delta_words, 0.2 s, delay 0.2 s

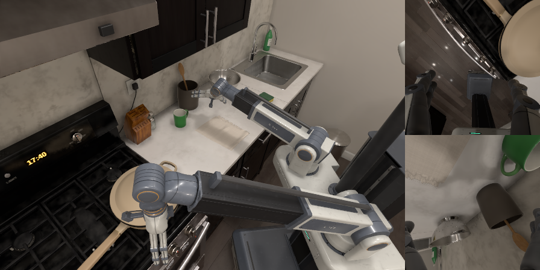R 53 789 1134, -21 75 62, -96 -27 0, 126, tips 0 -102 125, 12 102 129, -12 102 129. L -103 647 268, 0 100 0, -11 0 99, 126, tips 0 75 145, 12 -74 147, -12 -74 147. Camera 952, 2 69 72, 100 -2 0

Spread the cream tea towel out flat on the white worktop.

R right 31 down 17 near 37 tipnear 14 cw 10t500500500i500501499m500500500 L right 0
